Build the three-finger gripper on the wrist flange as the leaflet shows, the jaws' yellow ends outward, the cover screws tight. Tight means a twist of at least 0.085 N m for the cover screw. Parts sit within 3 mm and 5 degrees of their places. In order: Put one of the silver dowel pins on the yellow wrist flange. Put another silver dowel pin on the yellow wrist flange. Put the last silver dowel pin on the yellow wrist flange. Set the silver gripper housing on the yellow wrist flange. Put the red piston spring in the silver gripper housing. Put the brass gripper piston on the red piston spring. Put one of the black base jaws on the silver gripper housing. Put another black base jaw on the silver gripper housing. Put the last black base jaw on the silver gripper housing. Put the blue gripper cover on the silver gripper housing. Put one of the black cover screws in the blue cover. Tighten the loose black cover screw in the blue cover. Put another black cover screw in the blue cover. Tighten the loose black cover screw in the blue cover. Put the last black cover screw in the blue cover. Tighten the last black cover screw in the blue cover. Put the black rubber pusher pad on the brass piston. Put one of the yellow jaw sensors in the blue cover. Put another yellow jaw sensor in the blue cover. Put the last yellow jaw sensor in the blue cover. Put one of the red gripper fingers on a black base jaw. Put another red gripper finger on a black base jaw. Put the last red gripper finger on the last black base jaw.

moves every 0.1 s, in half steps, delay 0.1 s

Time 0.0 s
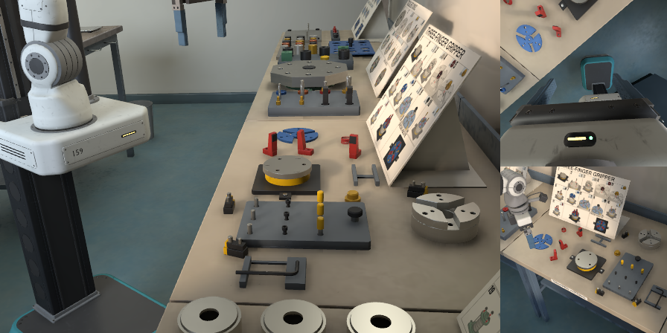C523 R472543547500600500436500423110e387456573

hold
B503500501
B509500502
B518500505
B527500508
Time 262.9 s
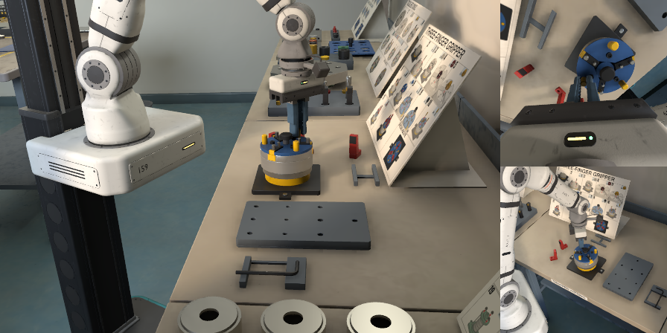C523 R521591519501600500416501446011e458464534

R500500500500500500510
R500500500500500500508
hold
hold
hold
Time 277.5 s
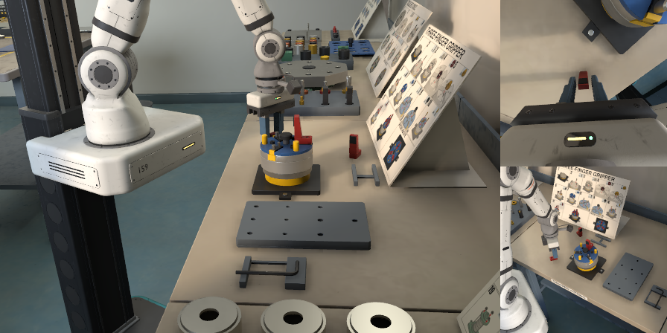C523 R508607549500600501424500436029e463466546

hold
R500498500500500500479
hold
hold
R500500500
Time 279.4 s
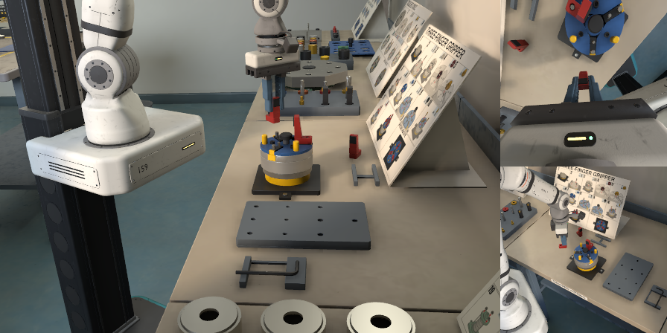C523 R510580530501600501412501453017e441458540

R508498438498510500500
R505508460500506500500
R501516480500504500500
R502518492
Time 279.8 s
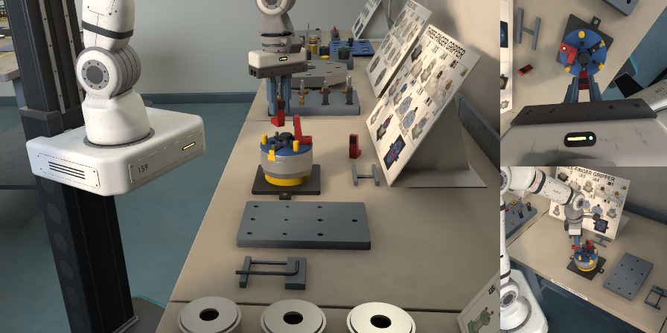C523 R511578517500600501408500460017e443459536

R500512500
R500506502
hold
R500500500
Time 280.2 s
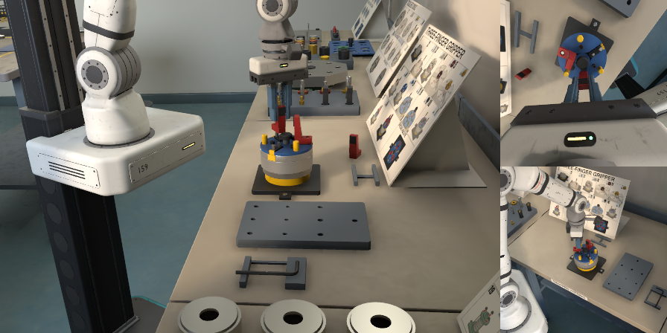C523 R512581516500600500408500461017e445459536

hold
hold
hold
R500502500
R500506500
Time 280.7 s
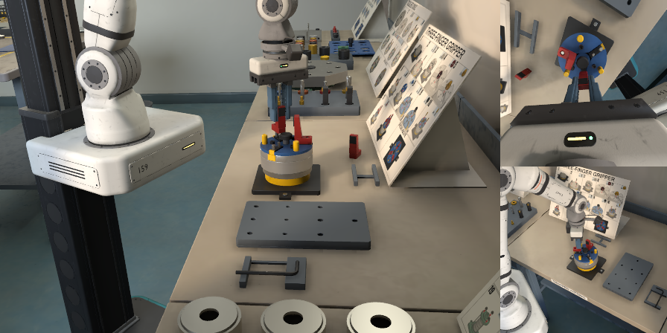C523 R512581516500600500408500461017e445459536

R498508500
R498510500
R500514500
R500516500
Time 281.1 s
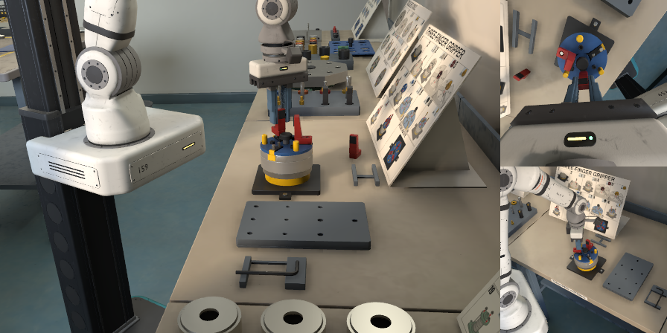C523 R511582516500600500408500461017e446460535

R500514500
R500510500
R500514500
R500516500
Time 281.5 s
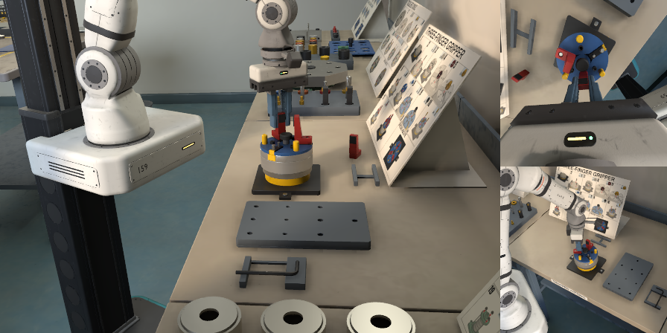C523 R511584516500600500408500461017e448460535

R500518500
R500516500
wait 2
R500508500
R500502500
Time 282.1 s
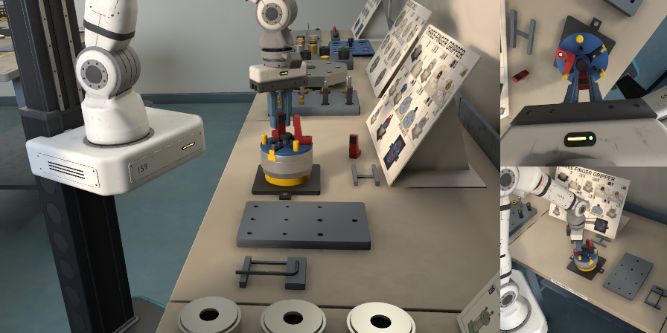C523 R511585516500600500408500461017e448460535

R500498500
R500494500
hold
hold
hold
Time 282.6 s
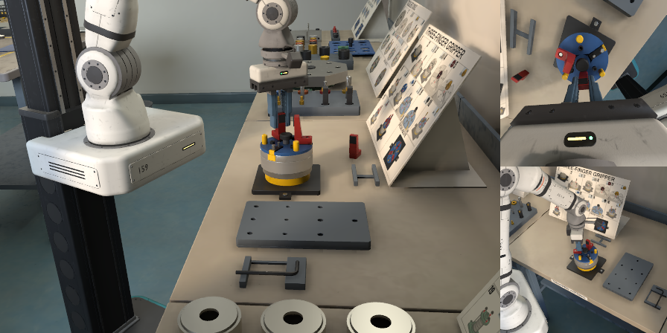C523 R512585516500600500408500461017e448460535

R500494500500500500510
R500494500500500500507
hold
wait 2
R500502500
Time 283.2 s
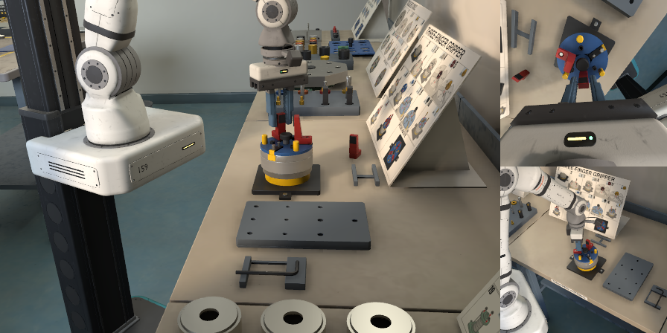C523 R511584516500600500408500461024e447460535

hold
hold
hold
R500486500
R500472500
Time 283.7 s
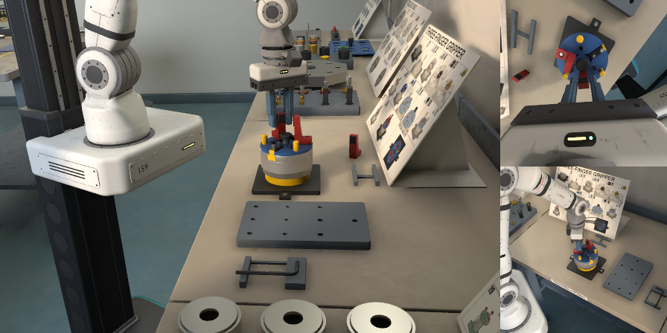C523 R512584516500600500408500461024e447460535

R500460500
R500454502500502500500
R512452508500510500500
R526458513500520500505
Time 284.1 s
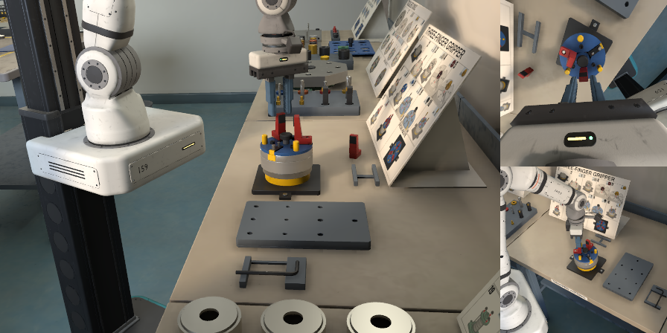C523 R512577516500600500408500462024e442458537

R541474521500524500500
R551488524500526500500
R565498532500530500500
R577506540500536500500
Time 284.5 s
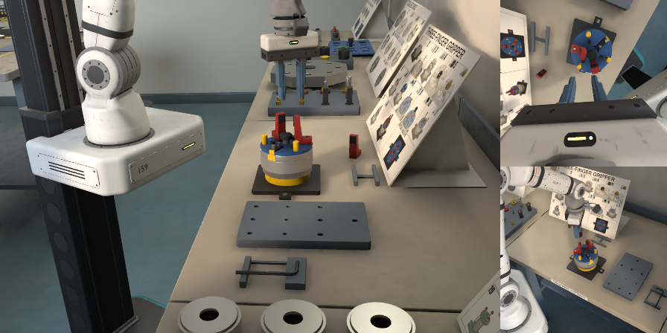C523 R519570520500600500403500477029e444459538

R587514545500540500500
R594522549500544500500
R594534547502544498500
R587548545502544498500
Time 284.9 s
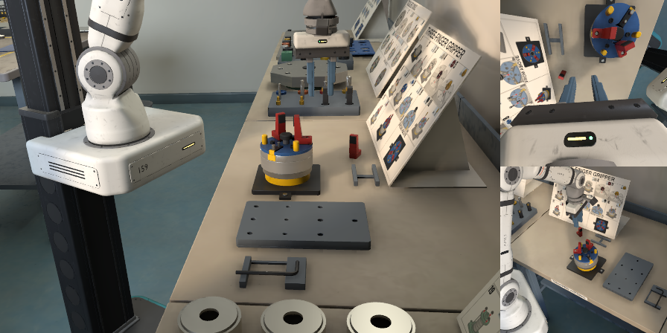C523 R537573529500600500400500506029e459464539

R573566538500544498500
R557578530500544500500
R537578519500538498500
R518568507500530498500
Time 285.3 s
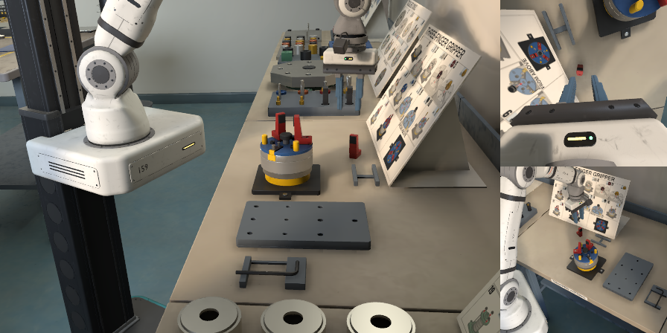C523 R553586537500600500407500537029e476474541

R506548502500518498500
R502530502502510498500
R500514502
R498504500500502500500
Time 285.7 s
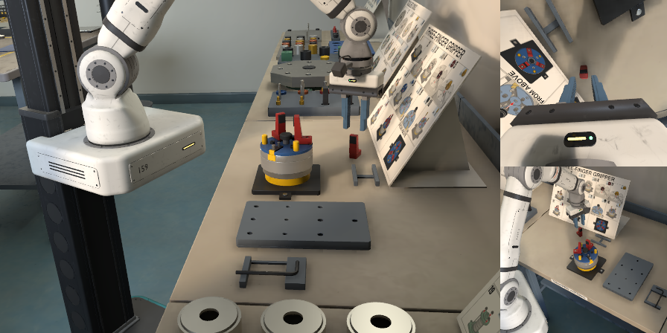C523 R555597538500600500414500551029e482479541

hold
R500500500
hold
hold
hold
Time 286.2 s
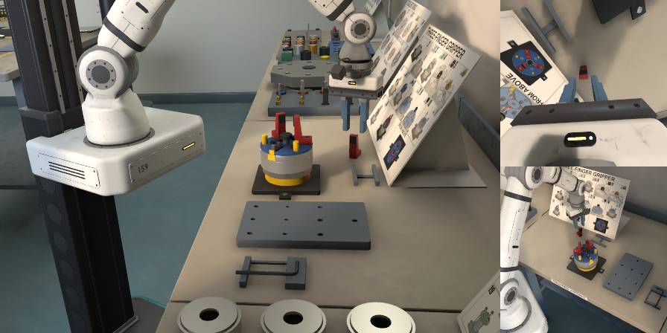C523 R555598538500600500414500552029e483479541

R500508500
R500520500500502500500
R500528500
R500528500
R498528500
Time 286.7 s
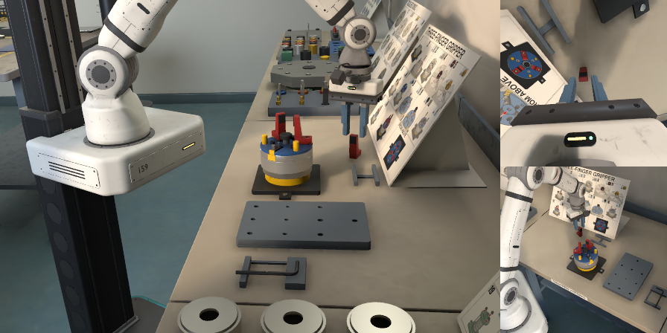C523 R555601538500600500415500552029e484481541

R500526500
R500520500
R500512500
R498506500
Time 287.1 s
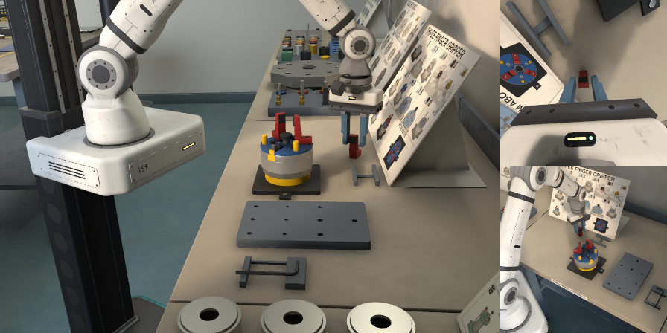C523 R555606538500600500415500552029e487483541

R500502500
hold
R500500500500500500479
hold
hold
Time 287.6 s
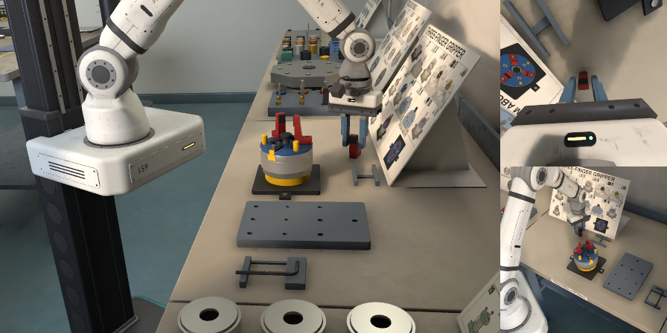C523 R555607538500600500415500552029e487484541

hold
hold
hold
hold
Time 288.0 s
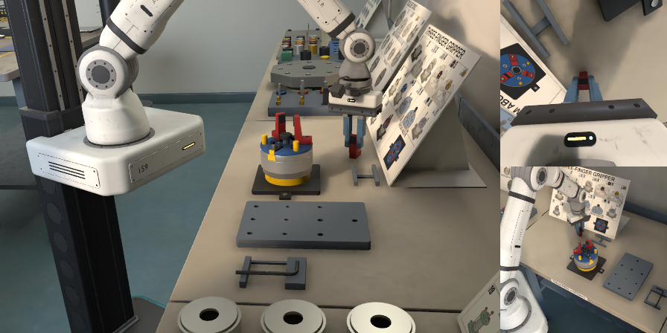C523 R555607538500600500415500552018e487484541

hold
R500486500500488500500
R500472500500476500500
R498458498500462500500
R494452496500450500500
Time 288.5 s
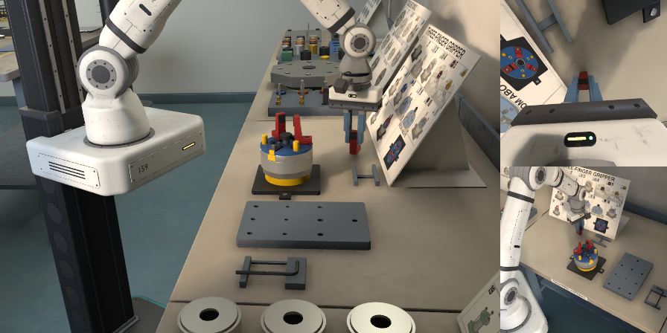C523 R555604538500600500409500542017e486482541

R492444494500440500500
R490442492500436500500
R486442488500434500500
R482444487500434500500
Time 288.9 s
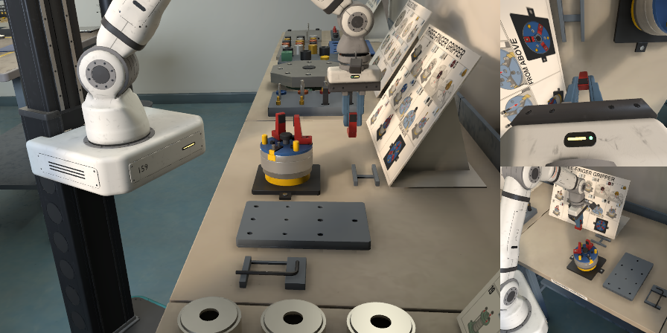C523 R554594537501600500400501506017e480477541

R475446483500434500500
R473450481500434500500
R469454477500434502500
R465458475500434502500
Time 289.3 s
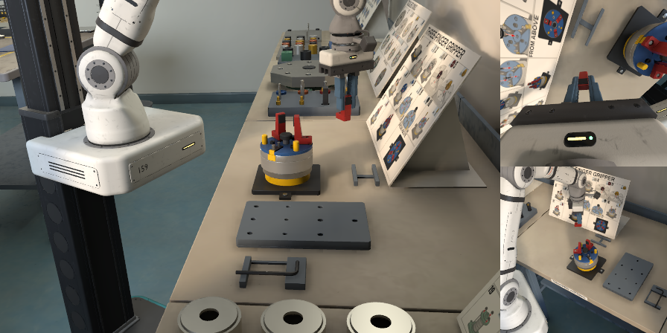C523 R548581533501600501412501453017e471471540

R461462471500434500500
R459466469498434500500
R457470467498434500500
R457474469500434500500
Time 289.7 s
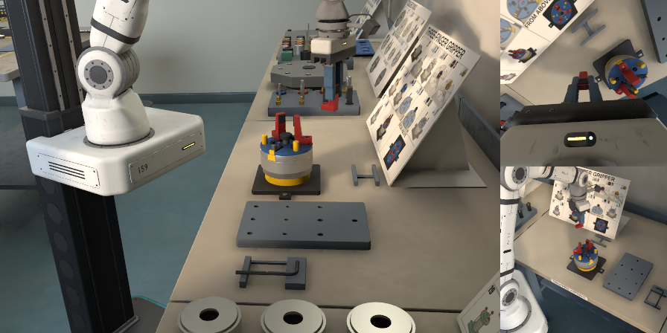C523 R540573527501600500443500418017e462466538

R455478467500434500500
R453482465500434502500
R453484465498434502500
R453486465498434500500
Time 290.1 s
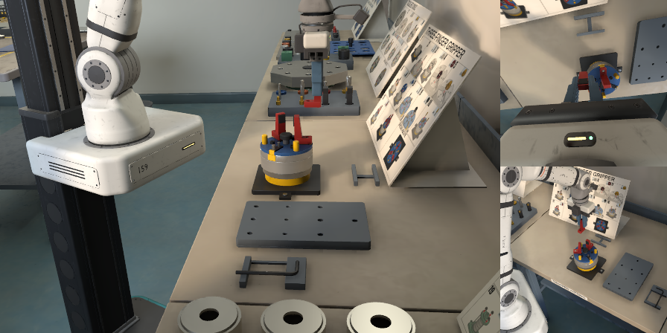C523 R531569520500600500488501401017e453462537

R453490463500434500500
R453492463500434500500
R455494465500436500500
R455496467498438500500
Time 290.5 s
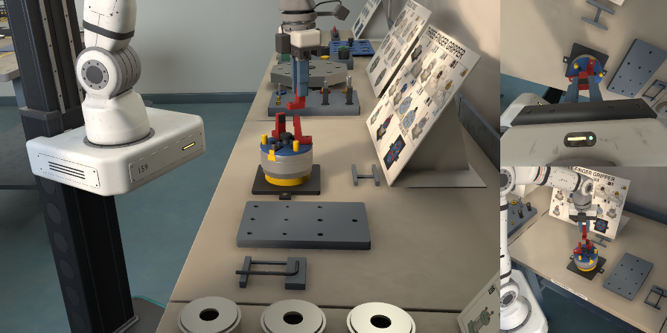C523 R521567512501600500535500406017e445459536

R459498469498444500500
R463500473500450502500
R469506479500456502500
R477514483500460500500
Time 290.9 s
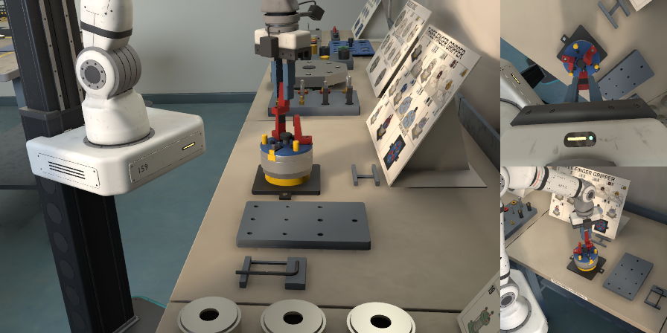C523 R512567506500600500569500427017e440458535

R488528490500472500500
R494540496
R500546500498496500500
R500544500
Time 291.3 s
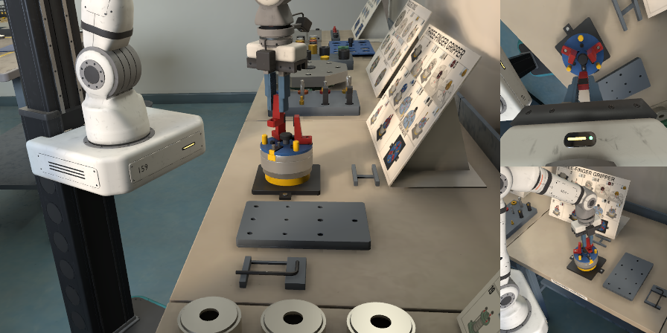C523 R510574504500600500579500439017e441458534

R500536500
R500526500
R500514500
hold
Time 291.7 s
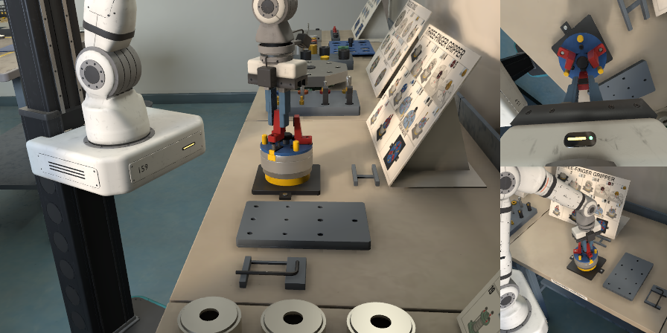C523 R510581504500600500580500440017e446460532

hold
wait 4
R500504500
R500508500
R500510500
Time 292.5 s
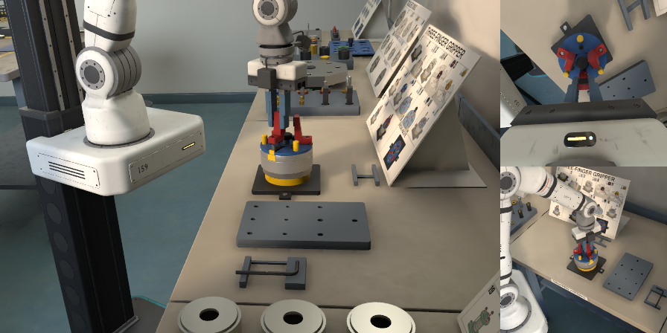C523 R510582504500600499580499440017e446460532

R500512500
R498514500
R498516500
R500514500
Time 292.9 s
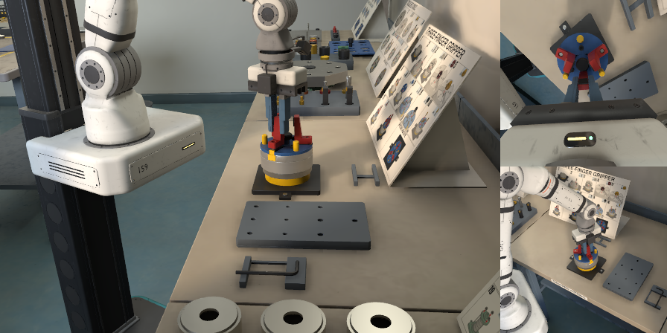C523 R510584504500600499580500440017e448460531

R500510500
R500514500
R500516500
R500516500
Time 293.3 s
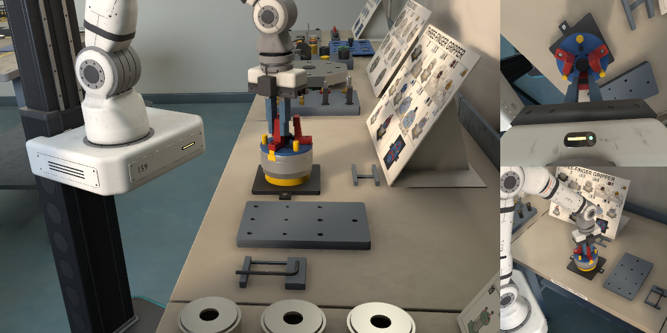C523 R510585504500600499580499440017e449461531

hold
hold
R500508500
R500502500
R500498500
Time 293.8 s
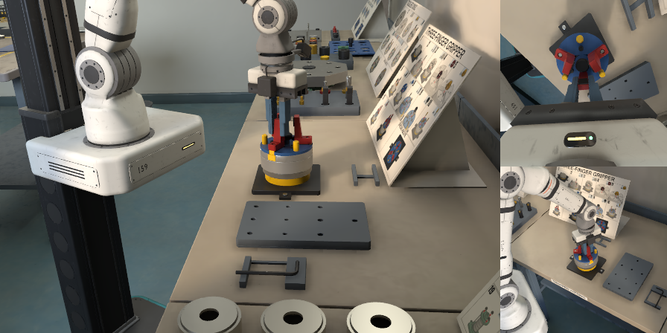C523 R510585504500600499580499440017e449461531

R500496500
R500494500
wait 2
R500496500500500500510
R500496500500500500507
hold
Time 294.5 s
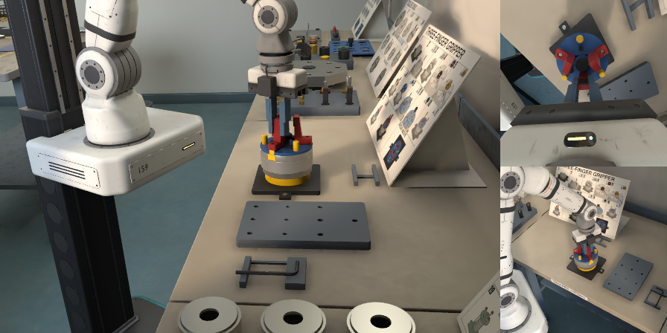C523 R510585504500600500580500440017e448461531

hold
hold
hold
R498484500
R498466500
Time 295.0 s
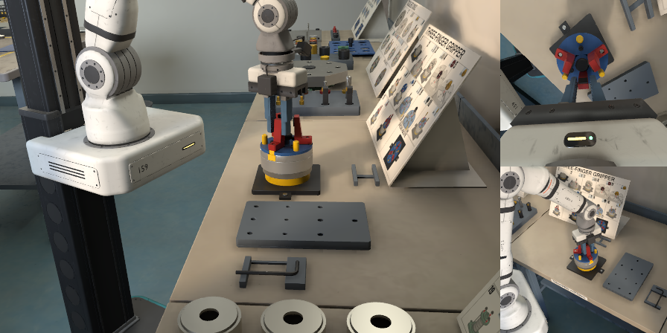C523 R510584504500600500580500440024e448461531

R500452500
R500444500
R496430500
R488418502
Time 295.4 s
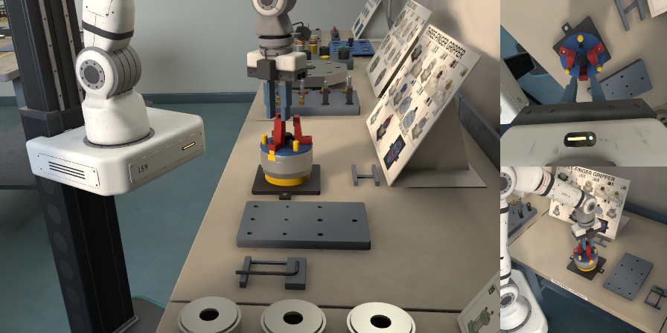C523 R510575504500600500580499440024e442459533

R472410505
R456414507
R438432508
R428458510
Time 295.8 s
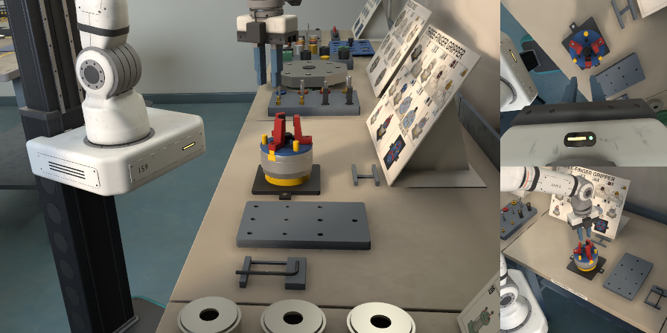C523 R505557505501600500580499440024e428456539

R436482508
R450500506
R472512503
R488516502
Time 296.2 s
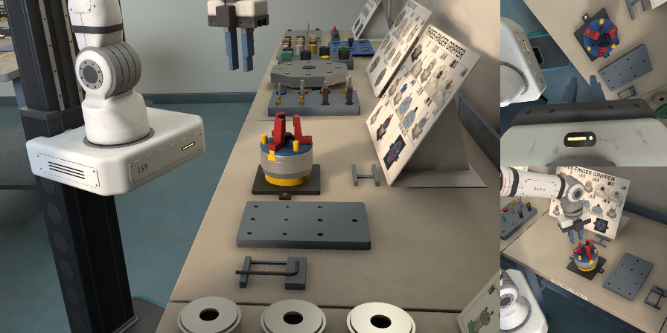C523 R492552507501600500580499440024e415455545

R498512500
hold
hold
hold
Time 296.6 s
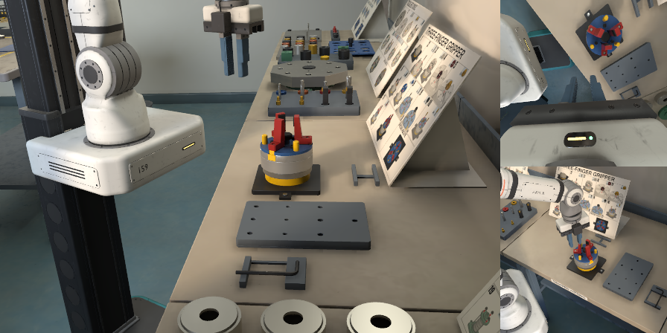C523 R490554507500600500580500440024e415455545

hold
hold
hold
hold
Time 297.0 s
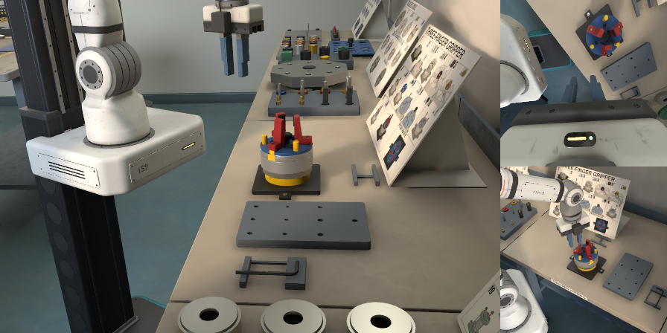C523 R490554507500600500580500440024e415455545

hold
hold
hold
hold
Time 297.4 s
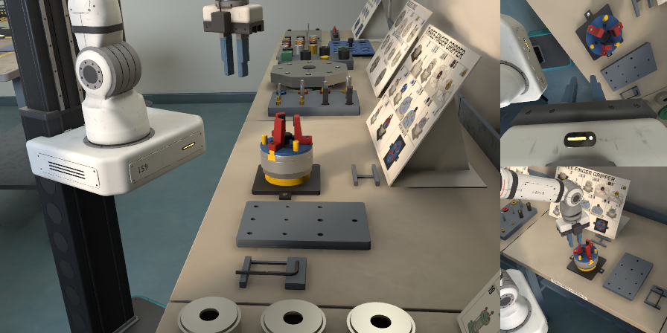C523 R490554507500600500580500440024e415455545

done
